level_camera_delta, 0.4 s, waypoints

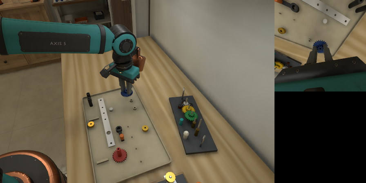R -66 495 538, -1 100 0, -83 -1 56, 22. Camera 1381, -3 69 73, 100 4 0

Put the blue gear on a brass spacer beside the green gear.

R649478414499501500478
